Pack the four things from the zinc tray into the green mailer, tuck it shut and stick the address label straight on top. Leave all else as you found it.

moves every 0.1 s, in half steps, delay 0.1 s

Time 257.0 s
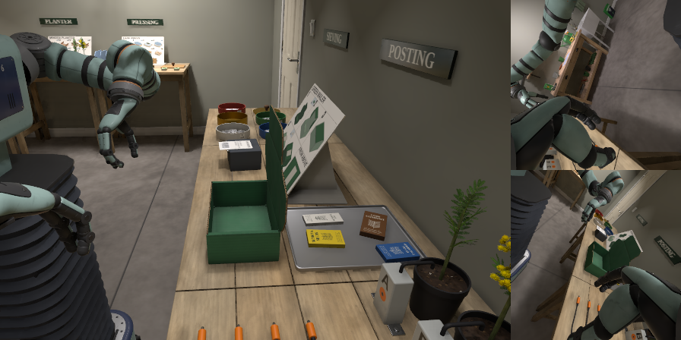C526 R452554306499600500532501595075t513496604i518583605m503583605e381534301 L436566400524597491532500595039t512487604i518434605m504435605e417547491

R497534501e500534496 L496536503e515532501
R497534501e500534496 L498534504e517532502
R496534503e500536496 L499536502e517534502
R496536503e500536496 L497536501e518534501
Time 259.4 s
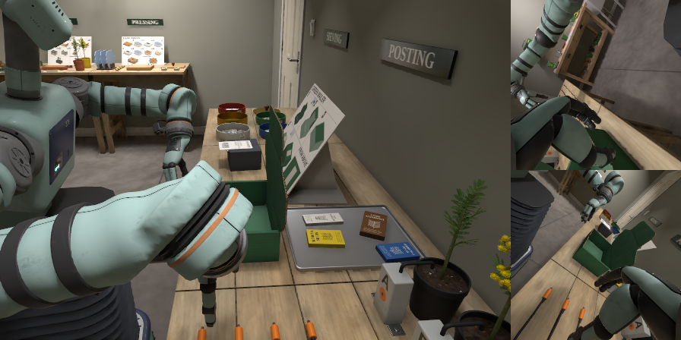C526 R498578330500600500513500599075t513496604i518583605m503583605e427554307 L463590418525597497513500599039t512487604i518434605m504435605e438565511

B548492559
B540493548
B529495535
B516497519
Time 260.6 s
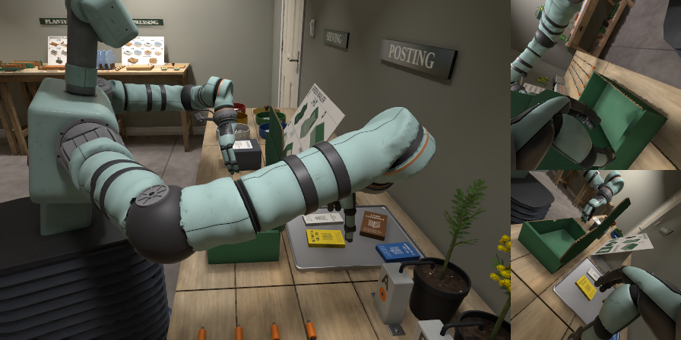C526 R540578365501600499492501600075t513496604i518583605m503583605e475553327 L487590445525597502492500600039t512487604i518434605m504435605e444565529

hold
hold
L520518504t500498500i500501500
L541540508t501494500i500504500m500502500
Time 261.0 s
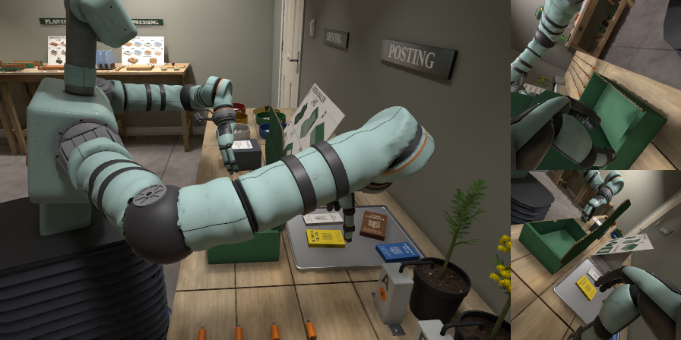C526 R539578365501600500492501600075t513496604i518583605m503583605e475553327 L487590444526597502492500600039t512487604i518434605m504435605e444565529

L541552508t500498500i500501500m500500501
L532552508t500494500i500504500m500502500
L518544505t500502500i500499500m500501500
L505534503i500499500
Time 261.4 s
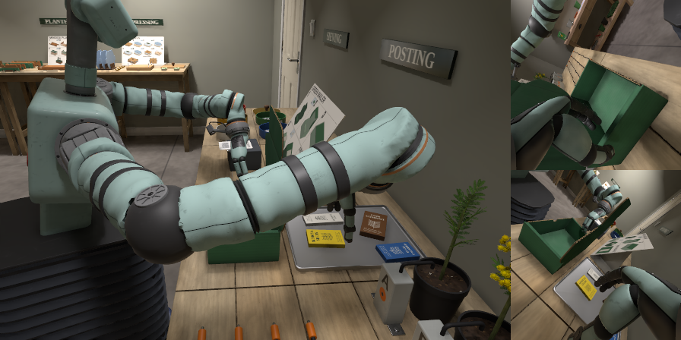C526 R539578365501600500492501600075t513496604i518583605m503583605e475553327 L496601446525597502492500600034t513483604i518437605m504435605e444573527

L500516500i500499500
hold
L497498501
Lt500498500i500502500m500503500
Lt500495500i500505500m500505500
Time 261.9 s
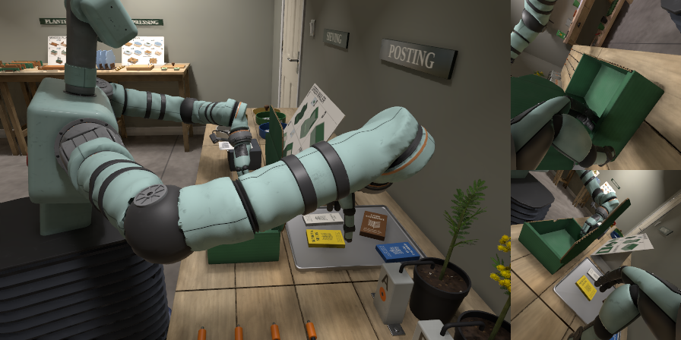C526 R539578365501600500492501600075t513496604i518583605m503583605e475553327 L497606446526597502492500600036t513485604i518436605m504436605e444576526

hold
Lt500496500i500505500m500505500
Lt500497500i500505500m500505500
Lt500497500i500505500m500505500
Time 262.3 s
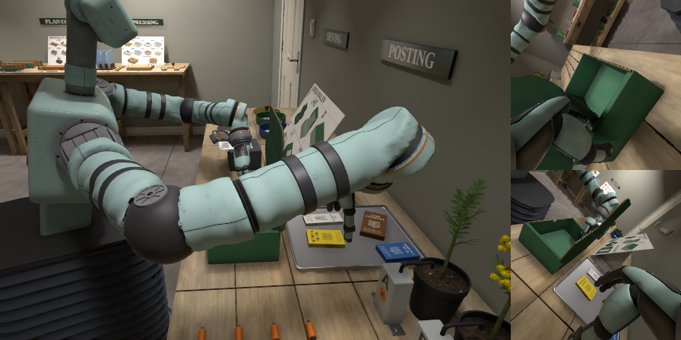C526 R539578365501600500492501600075t513496604i518583605m503583605e475553327 L497606446526597502492500600026t513480604i518442605m504442605e444576526

Lt500497500i500505500m500505500
Lt500497500i500505500m500505500
Lt500497500i500505500m500505500
Lt500496500i500505500m500505500
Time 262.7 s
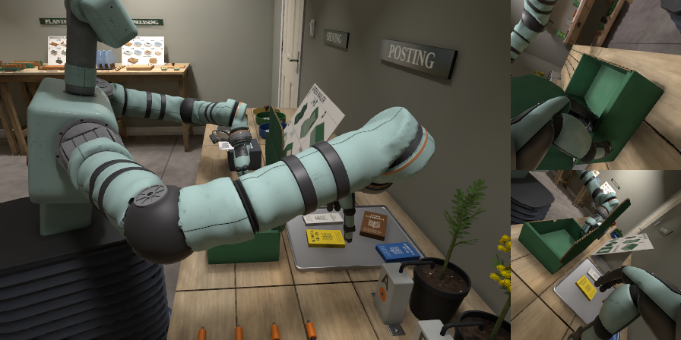C526 R539578365501600500492501600075t513496604i518583605m503583605e475553327 L497606446526597502492500600017t513477604i518448605m504448605e444576526

Lt500496500i500504500
Lt500496500
Lt500496500
Lt500499499i500502499
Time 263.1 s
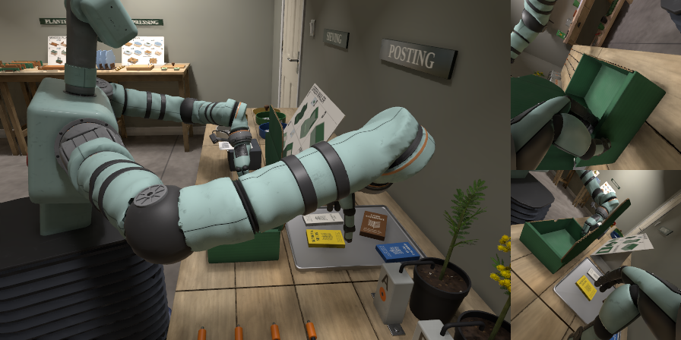C526 R539578365501600500492501600075t513496604i518583605m503583605e475553327 L497606446526597502492500600008t513473604i518452606m504452605e444576526

Lt500494498i500506498m500503499
Lt501489497i499509497m500505498
L496496503t501488496i499509497
L496496512t501487496m500505498
L494496524i500509497
L493496542
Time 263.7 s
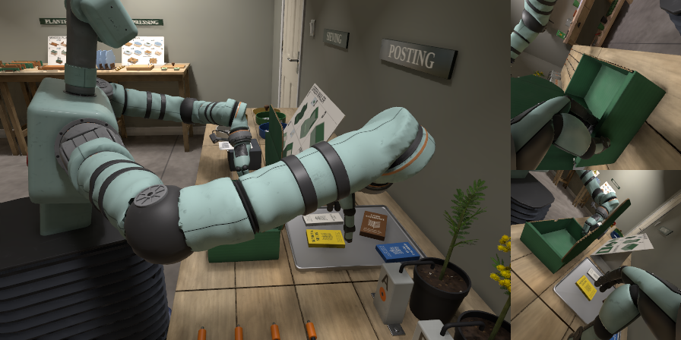C526 R539578365501600500492500600075t513496604i518583605m503583605e475553327 L497606447526597502492500600005t513472604i517454605m503454605e443576527

L491496559
L489496567
L489496571
L492496570
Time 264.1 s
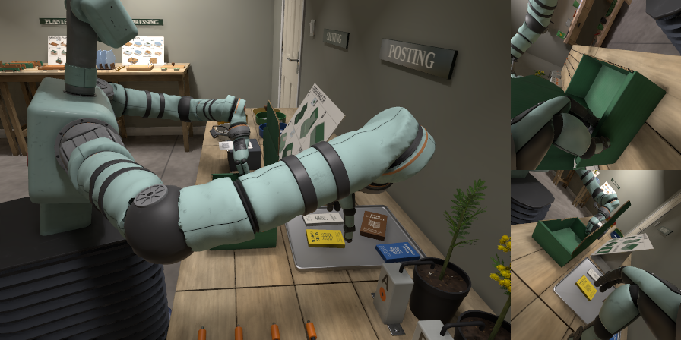C526 R539578365501600500492500600075t513496604i518583605m503583605e475553327 L496605459526597502492500600005t513472604i519455606m503454605e438576535

L493496569
L493496569
L494496565
L496496550
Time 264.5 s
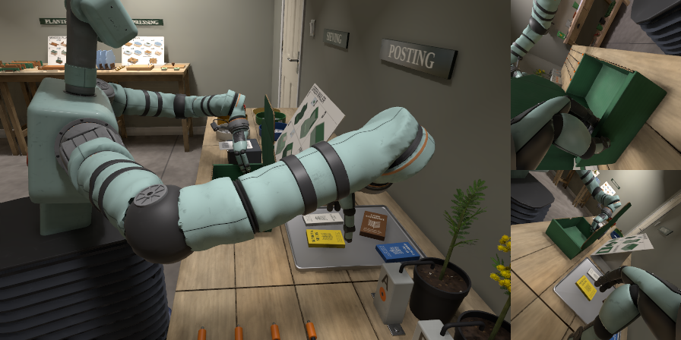C526 R539578365501600500492500600075t513496604i518583605m503583605e475553327 L494605474526597502492500600005t513472604i519455606m503454605e431576544

L497496530t501491497i499506497m500503498
R496496500 L495498513t500497499i500502499m500501499
Lt500501500i500499500m500499500
Lt500501500i500499500m500499500
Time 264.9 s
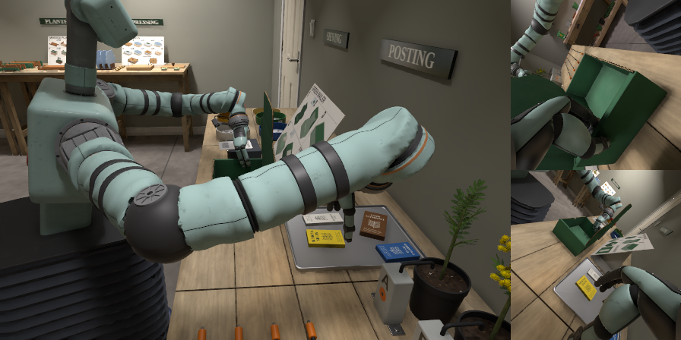C526 R539578365501600500492500600075t513496604i518583605m503583605e475553327 L494605481526597502492500600006t513472604i519454605m503454605e427576548

Lt500501500i500498500m500498500
Lt500502500i500498500m500497500
Lt500506500i500493500m500493500
Lt500511500i500487500m500488500
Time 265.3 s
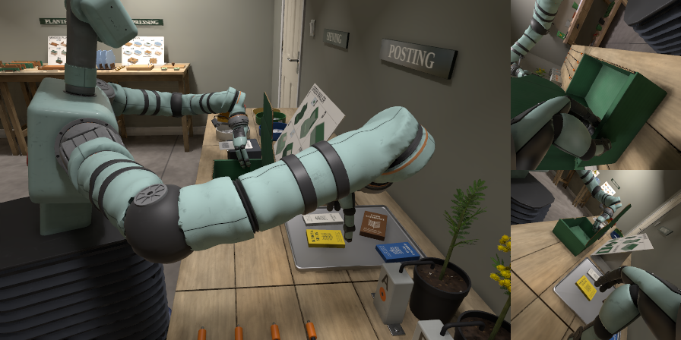C526 R539578365501600500492501600075t513496604i518583605m503583605e475553327 L494605481526597502492500600010t513475604i519452605m503451605e427576548

Li499487500m500488500
Lt500505500
Lt500501500
hold
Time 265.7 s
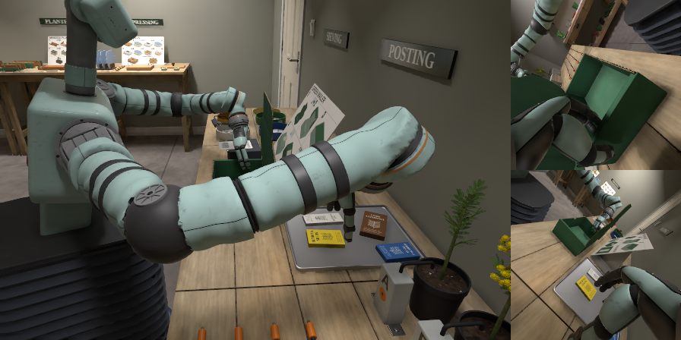C526 R539578365501600500492501600075t513496604i518583605m503583605e475553327 L494605481526597502492500600033t513484604i518439605m503439605e427576548

hold
hold
R497506514t500504501i500498500m500499500 L495482504
R500518530500502500500t500508501i500496501m500498500 L492462511t500502500i500498500m500497500
R500528546500504500500t500503500i500499500m500499500 L488444526499502497500t500508500i500492500m500492500
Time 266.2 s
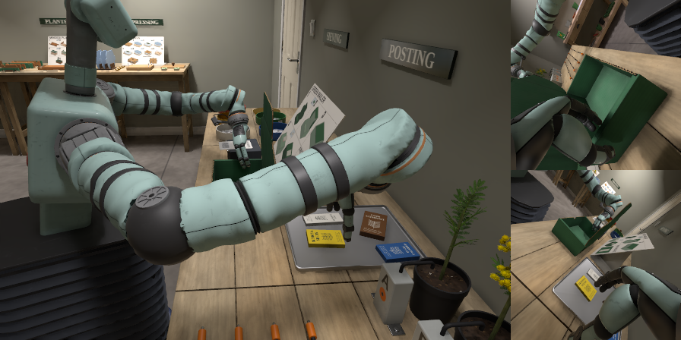C526 R539579367500600499492501600072t513497605i518582605m503583605e476554327 L494603482526597502492500600034t513484604i518437605m503437605e427575548

R500532559t500499500m500499500 L486432543500504496500t500513500i500487500m500487500
R503536563501504498500m500499500 L485432562500504496500t500517500i500484500m500484500
R507538563501506498500 L486434577500504496500t500517500i500483499m501483500
R507540563t500499500 L491438584500504496500t500514499i500487499m501486500
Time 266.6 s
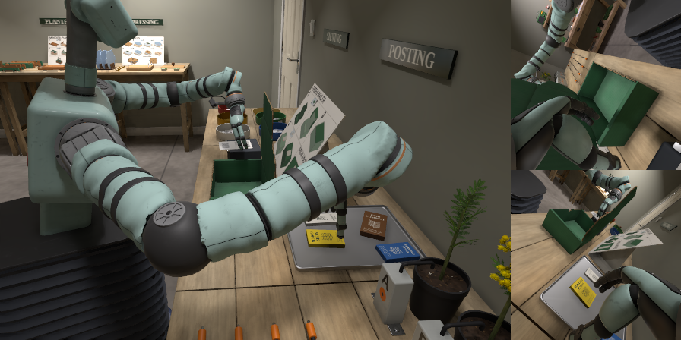C526 R541588380500600499496501600071t513498605i518581605m503582605e479561330 L491589493529596502494500600065t513499605i518421606m503422605e423568553

R506540565500504500500 L500442589501506494500i500492499
R506540565500506500500 L512442591501506494500
R505540562 L522442594501504494500
R504538559501504498500 L530448591501504494500
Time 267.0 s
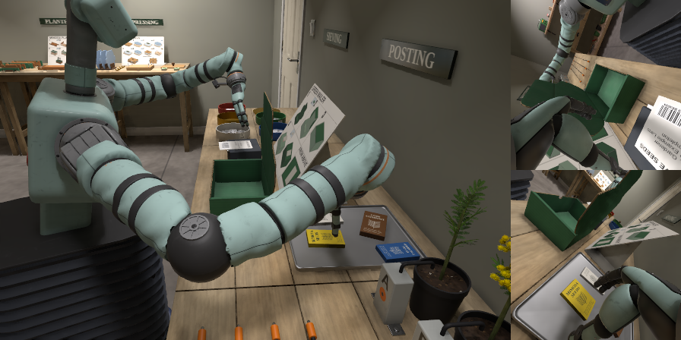C526 R543597394500600499499501600071t513497605i518581605m503581605e484569335 L493576512533594500499500600081t513510603i518411604m504411605e417561558

R505536557501504498500 L532450588501504494500
R504532548501504498500 L527452585501504494500
R502522535 L522456578501504494500
R499510520 L516464559
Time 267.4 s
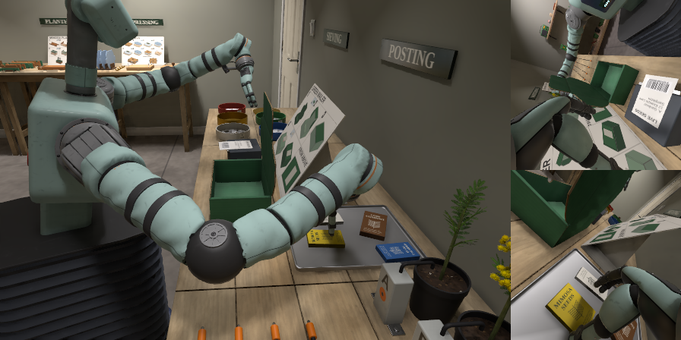C526 R544606405500600499502501600071t513497605i518581605m503581605e487576341 L500566531537593498502501600081t513510603i518411604m504411605e420554556

L510476540502500496500
L506488519
hold
hold
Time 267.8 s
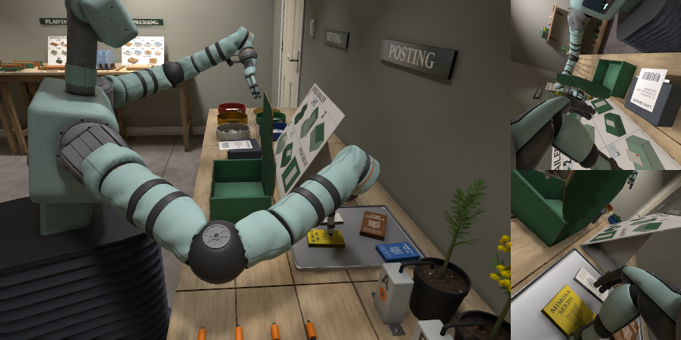C526 R545607407501600499502501600071t513497605i518581605m503581605e488577343 L503562539539592498503501600081t513510603i518411604m504411605e423550554

hold
hold
hold
R498496499
hold
R498496499
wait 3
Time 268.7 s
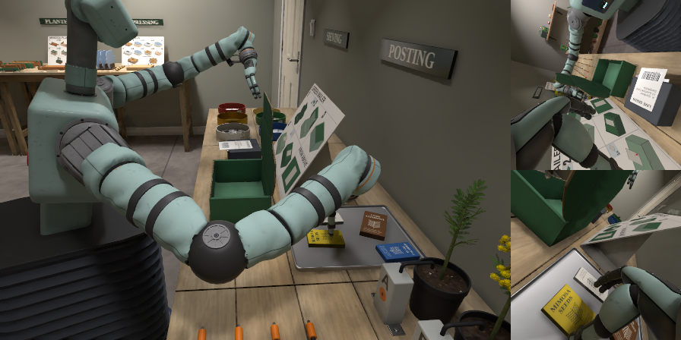C526 R545606406501600499502501600071t513497605i518581605m503581605e488577343 L503562539539592499503500600081t513510603i518411604m504411605e423550554

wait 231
R497502501
R496526503
R497550505
R498552504
R497536501
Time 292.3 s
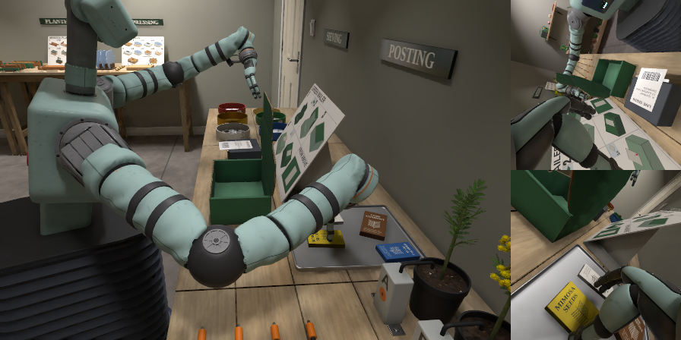C526 R545613407500600499502501600071t513497605i518581605m503581605e487580343 L503562539539592499503500600081t513510603i518411604m504411605e423550554

R497518501
L496496500
hold
Rt500502500i500497500m500497500
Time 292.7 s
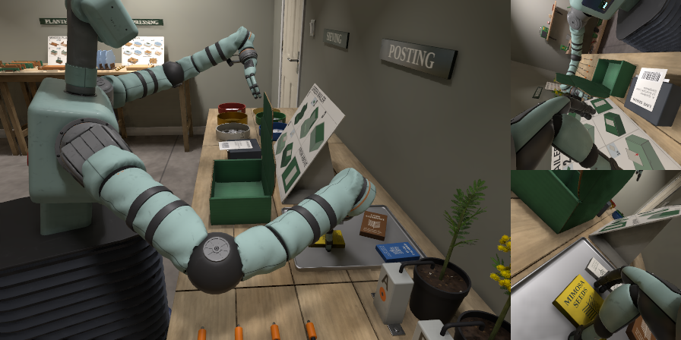C526 R545618407500600499502501600071t513497605i518581605m503581605e487583344 L503562539539592499503500600081t513510603i518411604m504411605e423550554

Rt500507500i500492500m500492500
Rt500511500i500488500m500488500
Rt500510500i500489500m500489500
Rt500508500i500495500m500495500
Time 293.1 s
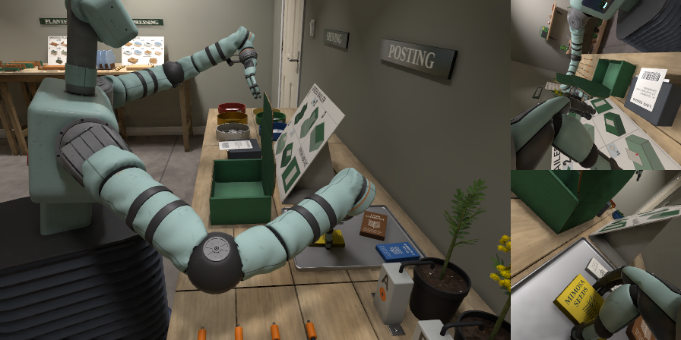C526 R545618407501600499502501600053t513505605i518572605m503572605e487583344 L503562539539592499503500600081t513510603i518411604m504411605e423550554

Rt500502500m500499500
Rt500512499i500493499m500497499
Rt501522497i500486498m500493498
Rt501525496i499485498m500492498
R496486500t502526496i499483498m500490499
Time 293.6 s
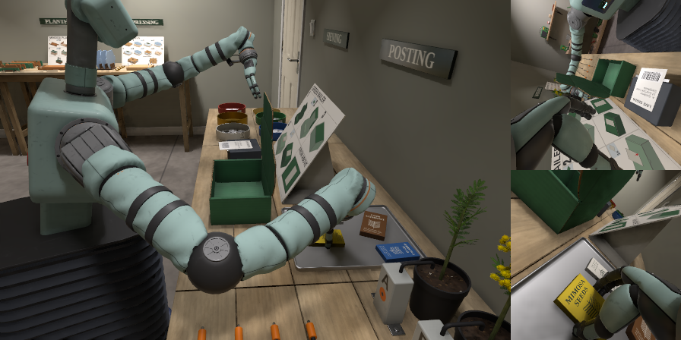C526 R545618407501600499502501600049t513507605i518569605m503570605e487583344 L503562539539592499503500600081t513510603i518411604m504411605e423550554

R494472499i499482498
R496448498
R496432498
R496450500
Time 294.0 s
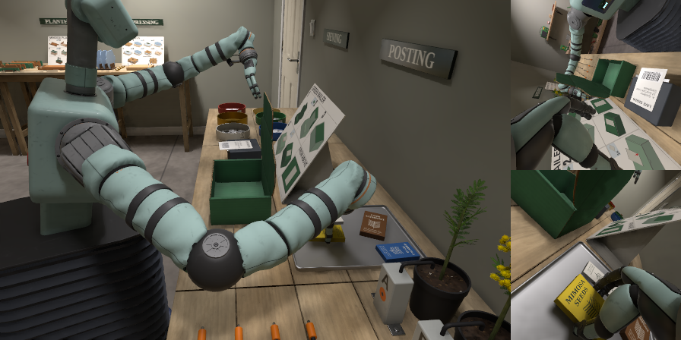C526 R545612407501600499502501600048t513508605i517569606m503569605e487580343 L503562539539592499503500600081t513510603i518411604m504411605e423550554

hold
hold
hold
hold
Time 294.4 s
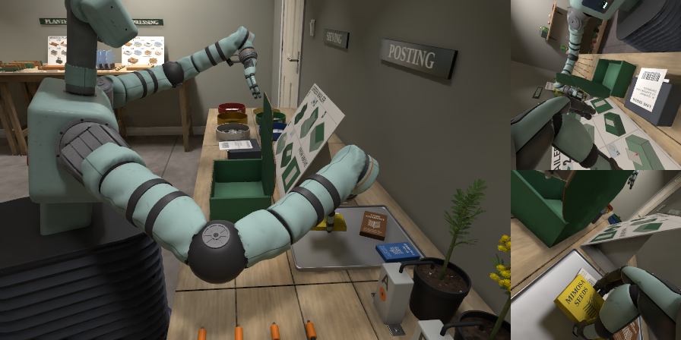C526 R544607407501600499502501600048t513508605i517569606m503569605e488577343 L503562539539592499503500600081t513510603i518411604m504411605e423550554

hold
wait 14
Rt501525496i500484497
hold
hold
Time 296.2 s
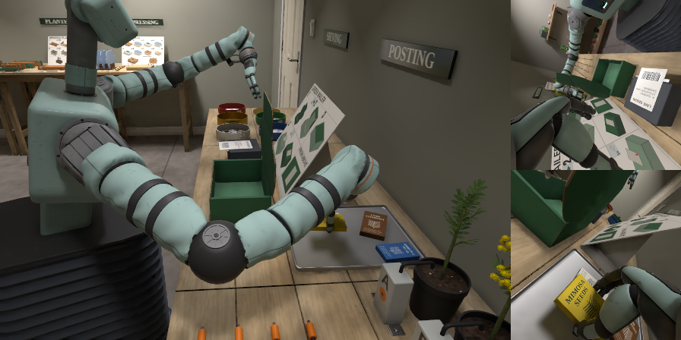C526 R544607407501600499502501600048t513508605i517569606m503569605e488577343 L503562539539592499503500600081t513510603i518411604m504411605e423550554

hold
hold
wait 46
R483492493
R464488483
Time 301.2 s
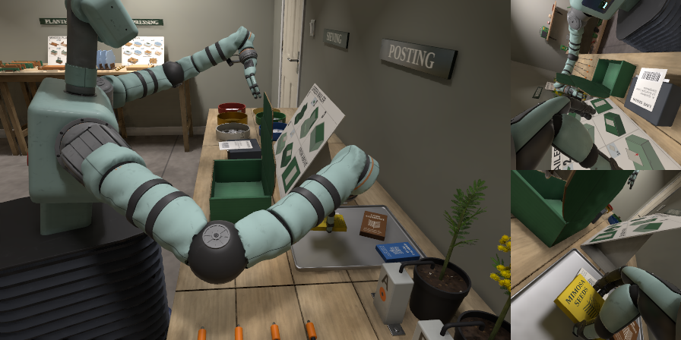C526 R544607407501600499502501600048t513508605i518568605m503569605e488577343 L503562539539592499503500600081t513510603i518411604m504411605e423550554

R438480471
R419472461500498500500e449476438
R407470454
R403470452501496503500
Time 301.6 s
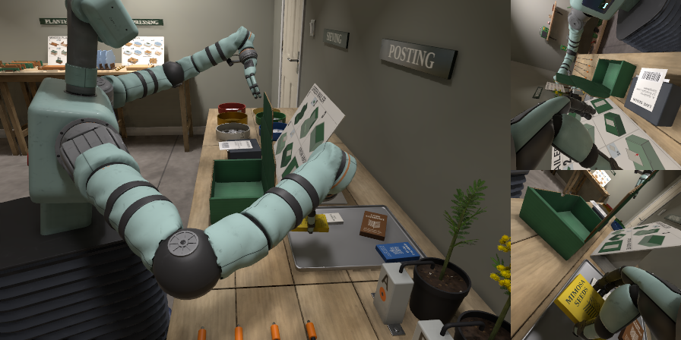C526 R530602400502600499501501600048t513508605i518568605m503569605e479573332 L503562539539592499503500600081t513510603i518411604m504411605e423550554

R401470456e429474446
R405470460498496504500e434498458
R414472474498496504500e446504469
R424474498499496502500e465500481
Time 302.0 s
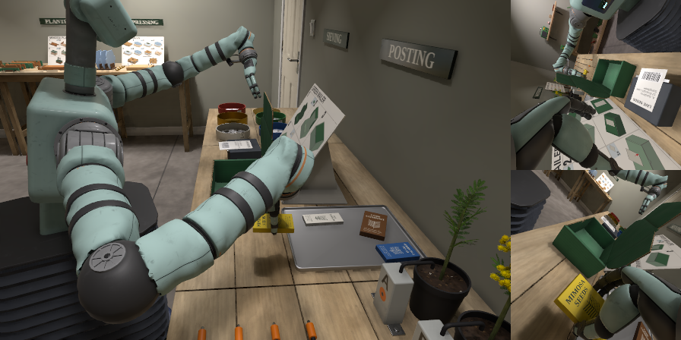C526 R510596391502600500499500600048t513508605i518568605m503569605e463568319 L503562539539592499503500600081t513510603i518411604m504411605e423549553

R443482538499496502500
R461490577501496503500
R474492599501496503500
R479490607
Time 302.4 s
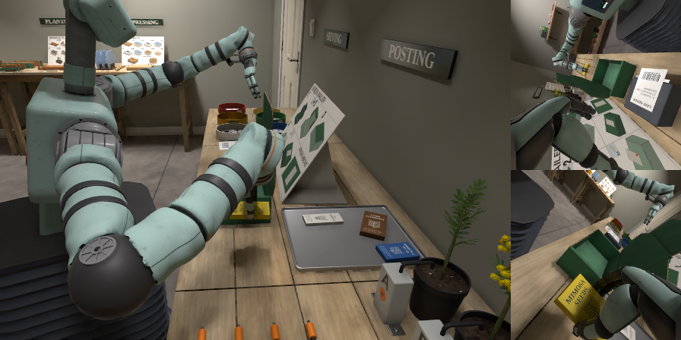C526 R499594402501600499497501600048t513508605i518568605m503569605e462565318 L503562538539592499503500600081t513510603i518411604m504411605e423549553

R484490598502498501500e574450551
R485492587503498499500e573514558 Le504502497
R484494593e582554571
R482496606503498499500e589566596
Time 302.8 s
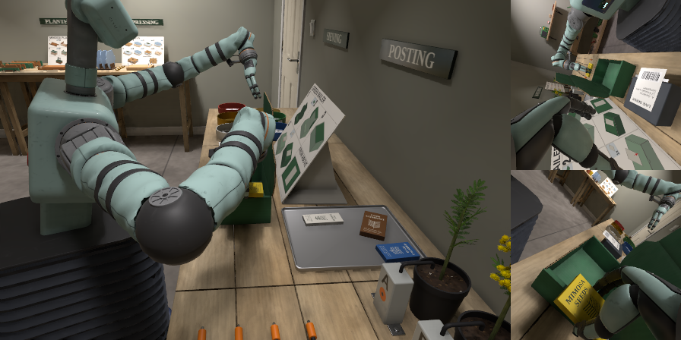C526 R496593423500600498495502600048t513508605i518568605m503569605e477556329 L503562539539592499503500600081t513510603i518411604m504411605e424550554

R480506612503496499500
R482518609
R487540588501498498500
R487566561
